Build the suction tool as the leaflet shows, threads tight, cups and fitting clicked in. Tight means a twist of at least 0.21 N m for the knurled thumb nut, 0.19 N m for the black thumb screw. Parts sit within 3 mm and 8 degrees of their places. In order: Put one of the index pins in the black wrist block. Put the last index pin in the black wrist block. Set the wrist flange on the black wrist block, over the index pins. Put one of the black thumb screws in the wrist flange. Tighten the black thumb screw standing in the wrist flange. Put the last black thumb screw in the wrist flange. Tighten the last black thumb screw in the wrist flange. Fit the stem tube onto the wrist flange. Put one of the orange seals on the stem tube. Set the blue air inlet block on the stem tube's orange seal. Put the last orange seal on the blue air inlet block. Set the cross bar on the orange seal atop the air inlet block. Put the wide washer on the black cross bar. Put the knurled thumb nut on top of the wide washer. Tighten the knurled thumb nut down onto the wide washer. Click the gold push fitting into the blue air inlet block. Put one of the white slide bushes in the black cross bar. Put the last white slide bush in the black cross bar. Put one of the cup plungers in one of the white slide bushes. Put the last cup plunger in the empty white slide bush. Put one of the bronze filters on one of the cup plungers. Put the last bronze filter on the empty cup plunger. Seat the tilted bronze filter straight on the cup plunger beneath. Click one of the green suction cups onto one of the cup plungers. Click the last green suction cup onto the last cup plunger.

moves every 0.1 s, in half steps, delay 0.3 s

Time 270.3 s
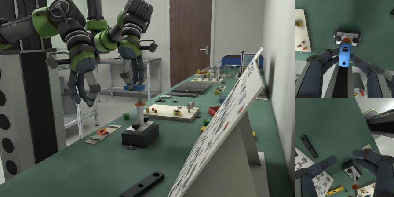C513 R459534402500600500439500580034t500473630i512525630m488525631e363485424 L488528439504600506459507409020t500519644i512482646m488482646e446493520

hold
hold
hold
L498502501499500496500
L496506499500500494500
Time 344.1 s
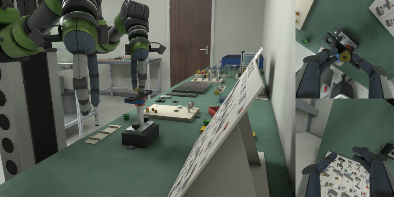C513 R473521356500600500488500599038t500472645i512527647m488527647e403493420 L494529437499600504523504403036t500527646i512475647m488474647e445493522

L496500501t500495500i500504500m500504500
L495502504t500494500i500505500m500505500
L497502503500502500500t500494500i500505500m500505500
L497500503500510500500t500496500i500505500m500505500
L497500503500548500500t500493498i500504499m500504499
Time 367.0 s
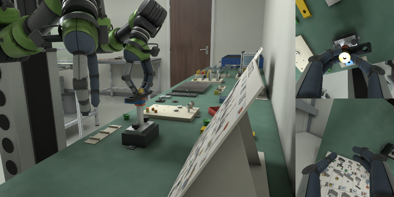C513 R473521356500600500488500599038t500472645i512527647m488527647e403493420 L493530437504600502421505438020t500521644i512485646m488482646e452493513

L501498502500350500500t500503500
L500498500498342501500
L499498498497348499500
L501498496495388497500i500498500m500498500
Li500495500m500497500
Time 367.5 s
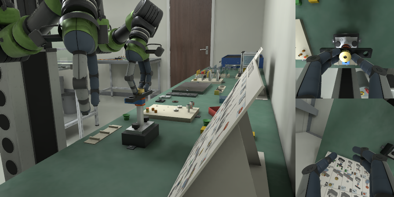C513 R472521356500600500488500599038t500472645i512527647m488527647e403493420 L493530437501600505458505409029t500525644i512481646m488478646e448493517

L500498500t500500501i500495500m500497500
Lt500501501i500495500
Li500497501
Lm500499500
Lt500496500i500503500m500503500
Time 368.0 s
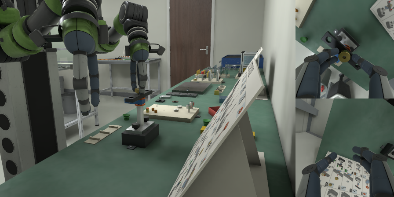C513 R473521356500600500488500599038t500472645i512527647m488527647e403493420 L494530437499600503526504403033t500526644i512477646m488475646e444493523

L496498501t500489500i500512500m500511500
Lt500493498i500506499m500505499
Lt500498500i500502500m500501500
L497498503500510500500t500496499i500503499m500503499
L497498503500548500500t500483494i500513496m500513496
L497498505500594500500t500472487i500522492m500522492
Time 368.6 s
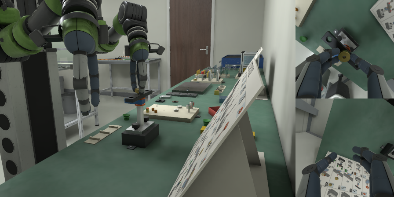C513 R473521356500600500488500599038t500472645i512527647m488527647e403493420 L493530437499600503527503404023t500521645i512481647m488480646e444493523

L497498503500632500500t500467482i500525489m500524490
L495496504500652500500
L495496504498660501500i500522490
L495496504499654503500t500469484
L495496506499614503500i500523490
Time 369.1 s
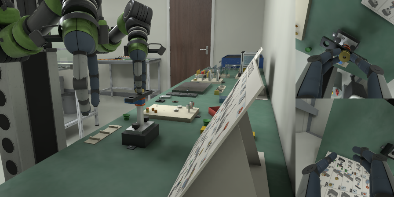C513 R473521356500600500488500599038t500472645i512527647m488527647e403493420 L493530437501600504489504401019t500520645i512483646m488483646e446493521

hold
L497496503499528503500
hold
hold
hold
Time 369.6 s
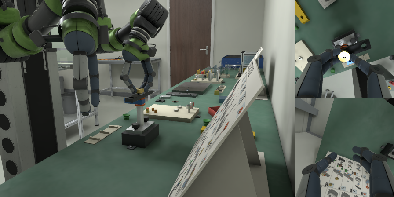C513 R473521356500600500488500599038t500472645i512527647m488527647e403493420 L493530437504600502417504445019t500519644i512483646m488483646e453492512

Lt500477489i500518492m500517493
Lt500492497i500506498m500506498
L499494503t500501500i500499500m500499500
L499494503500490500500t500502500i500498500m500498500
L499496503500450500500t500503500i500497500m500498500
L501498502500404500500t500500499i500501500m500501500
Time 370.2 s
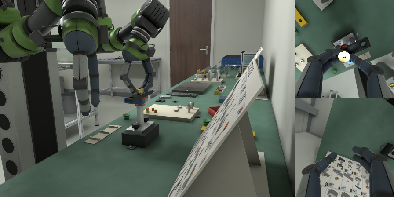C513 R473521356500600500488500599038t500472645i512527647m488527647e403493420 L493530437503600502414503449021t500520644i512482646m488481646e453492511

L501498502500368500500t500504500i500495500m500496500
L501498502500350500500t500505501i500494500m500495500
L499498503499344498500t500506501
L500498500497350499500t500498501i500505500m500504500
L499498498495390497500t500489500i500511500m500510500
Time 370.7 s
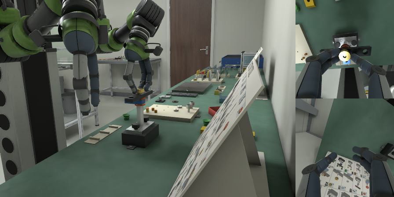C513 R473521356500600500488500599038t500472645i512527647m488527647e403493420 L493530437502600504449504414028t500524644i512478646m488478646e450493515

Lt500492498i500506499m500505499
L500500500t500482493i500512495m500512496
L501500502499500498500t500473486i500519491m500519491
L499498503500546500500t500472485i500521490m500521490
L497498503500594500500t500471485i500523490m500523490
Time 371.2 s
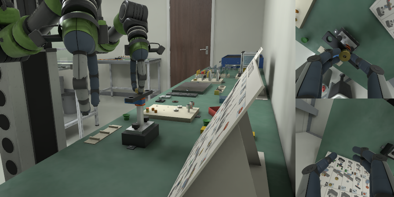C513 R473521356500600500488500599038t500472645i512527647m488527647e403493420 L493530437499600503525504403023t500522645i512482646m488481646e444493523

L497498503500632500500t500472486
L497496503498652501500m500522491
L497496503498660501500
L497496505496656501500
L497496505497616503500
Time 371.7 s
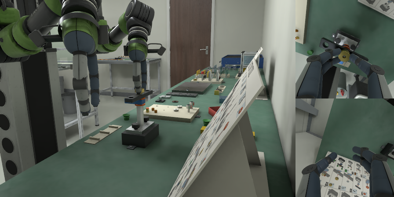C513 R473521356500600500488500599038t500472645i512527647m488527647e403493420 L493530437501600505480505402019t500519643i512483645m488483645e446493521

L497496503499570503500
hold
hold
L499496503
hold
